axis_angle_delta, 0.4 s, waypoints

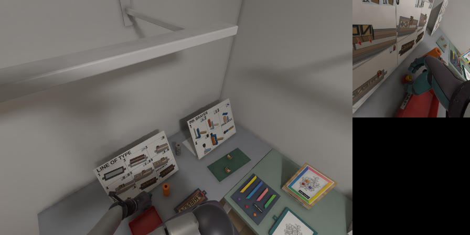R 362 151 39, 0 0 -100, 42 -91 0, 42, tips 15 18 125, 24 76 125, 6 74 125, -10 40 66, -21 39 60. Base. Camera 15 120 971, 65 -32 -68, -44 -90 0

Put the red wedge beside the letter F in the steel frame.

position: 0.0 0.0 0.0; gripper: 3.1; thumb: 0.0 0.7 -0.1; index: 0.0 -0.6 0.0; middle: 0.0 -0.5 0.0; ring: 0.0 0.0 0.0; little: 0.0 0.0 0.0
base: 0.0 0.0 0.0
